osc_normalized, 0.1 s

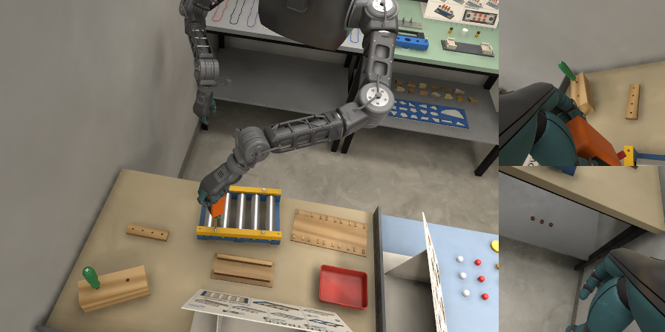R 270 -231 84, -43 0 -90, 90 -1 -43, 23, tips 15 20 124, 15 73 126, 6 43 74, -10 40 66. L 693 64 257, -1 -2 -100, -86 51 0, 36, tips 15 -20 124, 24 -70 125, 6 -71 125, -11 -43 56. Base. Camera 1239 424 1211, -57 -27 -78, -49 87 6

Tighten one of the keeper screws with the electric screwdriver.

[0.000, 0.000, 0.000, 0.000, 0.000, 0.000, 0.51, 0.000, 0.000, 0.000, 0.000, 0.000, 0.000, 0.000, 0.000, 0.000, 0.000, 0.000, 0.000, -0.002, 0.002, -0.016, 0.000, 0.000, 0.000, 0.57, 0.000, 0.000, 0.000, 0.000, 0.000, 0.000, 0.000, 0.000, 0.000, 0.000, 0.000, 0.000, 0.000, 0.000, 0.000]
